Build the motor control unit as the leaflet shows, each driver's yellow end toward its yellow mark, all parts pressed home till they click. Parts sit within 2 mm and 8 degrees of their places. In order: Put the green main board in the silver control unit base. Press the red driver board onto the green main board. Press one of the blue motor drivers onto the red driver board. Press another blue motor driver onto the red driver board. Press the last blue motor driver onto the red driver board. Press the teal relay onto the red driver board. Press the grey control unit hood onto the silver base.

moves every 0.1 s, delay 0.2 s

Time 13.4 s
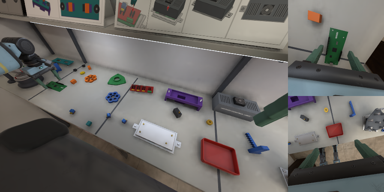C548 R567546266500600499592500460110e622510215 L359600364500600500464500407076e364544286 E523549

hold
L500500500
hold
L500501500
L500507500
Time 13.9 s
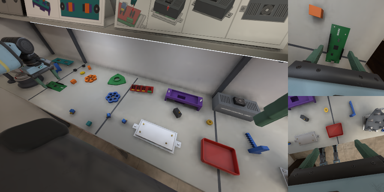C548 R567546266500600499592500460110e622510215 L357600365500600500464500407076e365544288 E523549

L500513500499500500500
L500515500
L500513500
L499507500
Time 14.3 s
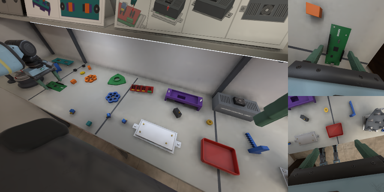C548 R567546266500600499592500460110e622510215 L357604365500600500464500407076e365545288 E523549

L500502500
hold
L500501500500500500469
hold
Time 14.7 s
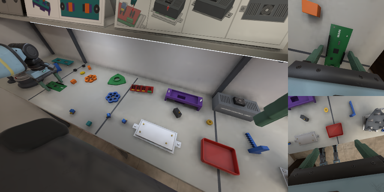C548 R567546266500600499592500460110e622510215 L357606365500600500464500407076e366545289 E523549

hold
hold
hold
hold
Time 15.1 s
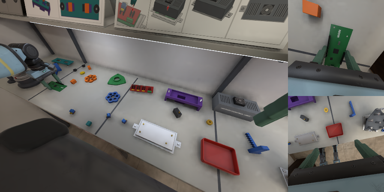C548 R567546266500600499592500460110e622510215 L357606365500600500464500407055e365545289 E523549

hold
L503491499
L508482496
L522478490
L535480482
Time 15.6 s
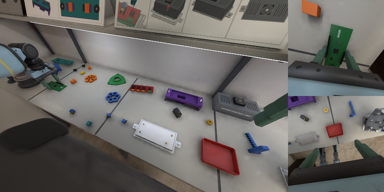C548 R567546266500600499592500460110e622510215 L358605365500600500464500407055e365545288 E523549

L544484477
L549488475500501499500
L551490474
L551492474
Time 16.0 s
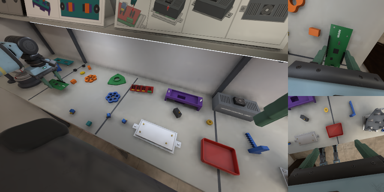C548 R567546266500600499592500460110e622510215 L371597358499600500464500407055e361543281 E523549

L552493474
L552494474499501499500
L553495474
L553495474
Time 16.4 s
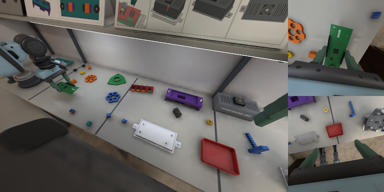C548 R567546266500600499592500460110e622510215 L393593346500600500463500407055e359542277 E523549

L553496474
L553496475
Re500500500 L553497475499501500500e515498524
L553498476e518496528
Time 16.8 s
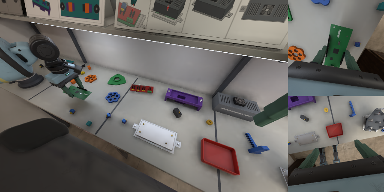C548 R567546266500600499592500460110e622510215 L416591335500600500462500407055e361543281 E523549

L553498477
L553499476
L553499477499501499500
L552500477e536497534
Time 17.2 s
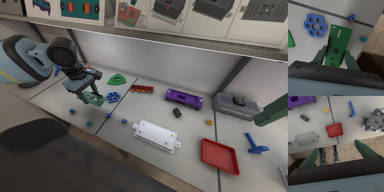C548 R567546266500600499592500460110e622510215 L439590324499600499462499408055e369542293 E523549

L552501477e543496534
L553501477e547496533
L553501476
L552502476
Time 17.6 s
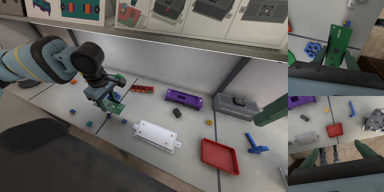C548 R567546266500600499592500460110e622510215 L462590313500600499461499408055e386541309 E523549

L549504477
L546505479501501499500e551501516
L539508482e546499510
L530510486
